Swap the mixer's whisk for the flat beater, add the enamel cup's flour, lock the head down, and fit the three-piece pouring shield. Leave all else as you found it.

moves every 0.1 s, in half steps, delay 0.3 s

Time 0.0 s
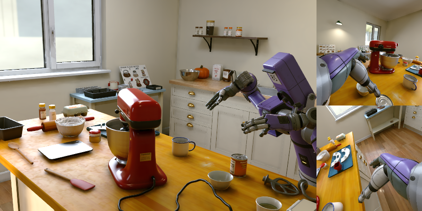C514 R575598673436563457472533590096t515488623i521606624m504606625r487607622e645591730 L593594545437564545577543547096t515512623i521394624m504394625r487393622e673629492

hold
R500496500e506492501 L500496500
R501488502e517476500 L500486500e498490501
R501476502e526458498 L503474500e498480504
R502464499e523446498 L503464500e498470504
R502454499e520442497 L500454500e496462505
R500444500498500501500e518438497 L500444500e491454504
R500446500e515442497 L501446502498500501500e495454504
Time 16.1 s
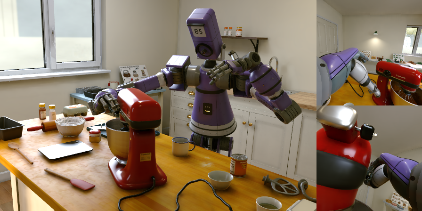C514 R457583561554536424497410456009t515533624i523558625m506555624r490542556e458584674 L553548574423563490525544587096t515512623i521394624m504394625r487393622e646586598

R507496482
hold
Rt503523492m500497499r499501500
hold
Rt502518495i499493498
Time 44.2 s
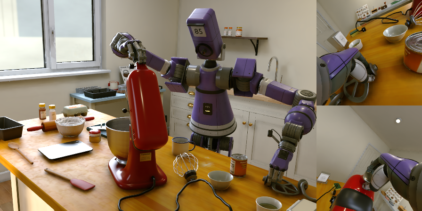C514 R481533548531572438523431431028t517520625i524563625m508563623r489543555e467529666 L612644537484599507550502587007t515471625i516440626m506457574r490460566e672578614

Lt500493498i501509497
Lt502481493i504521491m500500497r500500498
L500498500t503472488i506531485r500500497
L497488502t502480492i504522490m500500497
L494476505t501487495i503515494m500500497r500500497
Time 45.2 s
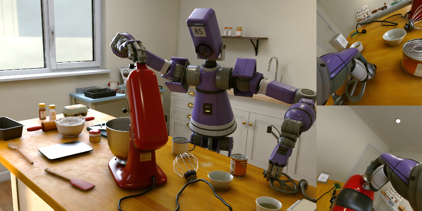C514 R481533548531572438523431431028t517520625i524563625m508563623r489543555e467529666 L610639538484599507550502587000t516463623i518449624m506456569r490460561e673577615

Rt507534490i497482493 L494440505t503480492i503520491m500500497e506478501
L497464502t503477490i503523488r500499498
Lt504474489i502525486m500499498r500499498
L501498502t505472486i505527484
Li506525486m500499499r500499499
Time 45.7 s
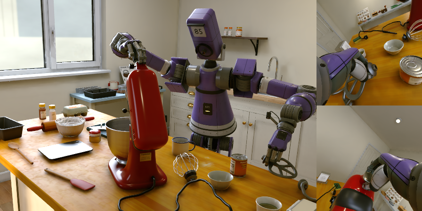C514 R481533548531572438523431431028t517520625i524563625m508563623r489543555e467529666 L608624539484599506550502587000t516463623i519449625m506456564r490459558e675572615

L500496500i505525486
L494484502508502504500t504473487
L485464506519502509500
L464444519528502514500
L444430529533500518500
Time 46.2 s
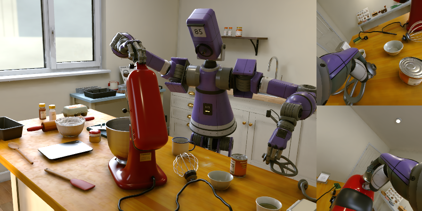C514 R481533548530572438523431432028t517520625i524563625m508563623r489543555e467529666 L608623539484598507550502587000t516462623i517451624m506455563r490457556e675571615

L429428538536498518500
L421430541533498518500
L418436543529496516500
L416442542528496514500e466494471
L413442544529496516500t506473487
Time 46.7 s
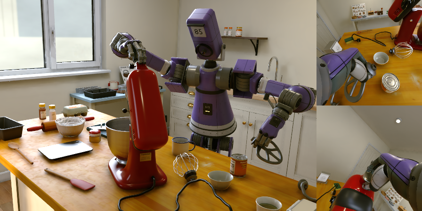C514 R481533548530572438523431432028t517520625i524563625m508563623r489543555e467529666 L594607547470589533551486585000t515462623i517451624m506455563r490457556e669571610

L415446543526496515500
L412448543526494515500
L409452542527494517500
L408454541527492517500
L405454543527492517500e455498476
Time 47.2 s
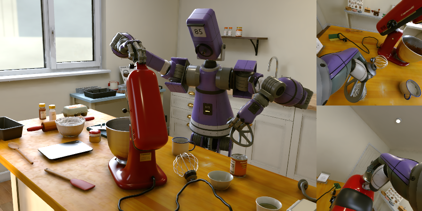C514 R481533548530572438523431432028t517520625i524563625m508563623r489543555e467529666 L571591559457573552551472581000t516462623i517451624m506455563r490457556e660571602

L406458542527492517500
L405460540526492518500
L402464540529492519500
L401466538529490519500
L400470536529490519500
